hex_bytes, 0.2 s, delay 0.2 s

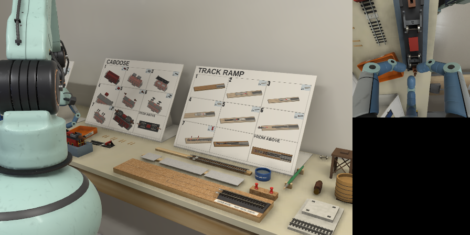R -414 384 1160, 0 100 0, -94 0 -34, 25, tips 0 -21 133, 18 10 131, -18 10 132. Base. Camera 451, -1 29 96, 100 2 0

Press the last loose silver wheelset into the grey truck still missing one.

8B76E67677FF8058D9C17800800800800800800800800800800800800
